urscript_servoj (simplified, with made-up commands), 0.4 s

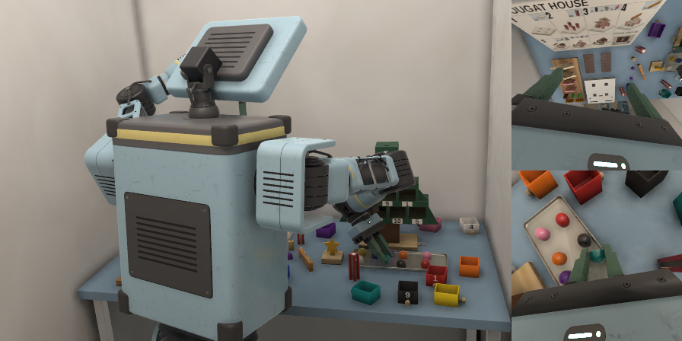R joints 87 16 -115 72 -105 100 -19, 467 -242 37, -12 -65 -75, -98 18 0, 26. L joints 120 44 -88 82 -76 110 -139, 480 297 414, 0 0 -100, 0 -100 0, 110. Torso joints 519. Base. Camera -937 -794 765, 78 55 -28, 55 -83 -8
right: servoj([1.5219, 0.2822, -2.0056, 1.2529, -1.8356, 1.7387, -0.3341])
right: rq_move(194)
left: servoj([2.0868, 0.7643, -1.5380, 1.4229, -1.3218, 1.9121, -2.4337])
left: rq_move(0)
set_torso([0.519])
set_base([0.000, 0.000, 0.0000])

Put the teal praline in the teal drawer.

right: servoj([1.5766, 0.3884, -1.9349, 1.3833, -1.7689, 1.7451, -0.2572])
right: rq_move(200)
set_base([0.000, 0.000, -0.0001])
